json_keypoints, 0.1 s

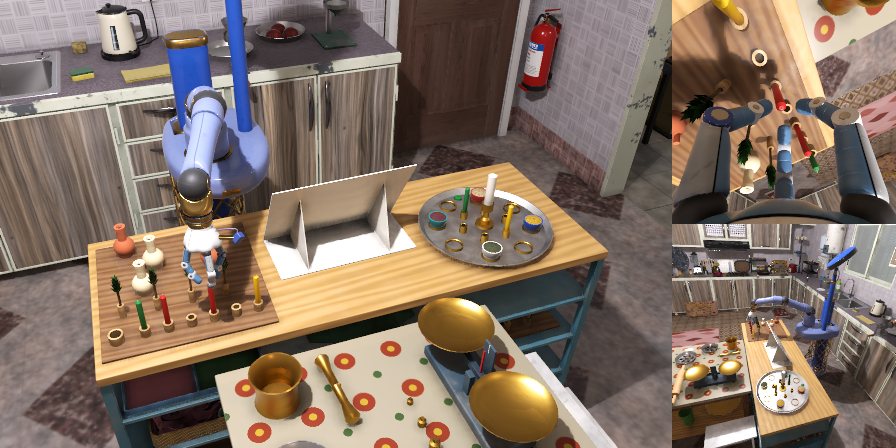R 724 -115 146, 17 -2 -99, 56 -82 11, 32, tips 0 -24 146, 21 12 147, -21 12 147. Base. Camera 1940 -207 1176, -76 27 -59, 33 94 0
{"arm": {"points": [703.0, -112.8, 264.3, 709.1, -93.4, 143.3, 738.1, -135.9, 149.0], "thumb": [0.0, -23.6, 146.1], "index": [20.8, 12.0, 146.6], "middle": [-20.5, 12.2, 146.8]}, "base": [0.0, 0.0, 0.000]}

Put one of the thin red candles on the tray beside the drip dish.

{"arm": {"points": [702.1, -112.3, 254.0, 708.3, -93.1, 133.0, 737.2, -135.5, 138.7], "thumb": [0.0, -23.7, 146.1], "index": [21.0, 12.0, 146.6], "middle": [-20.9, 12.3, 146.9]}, "base": [0.0, -0.1, 0.000]}
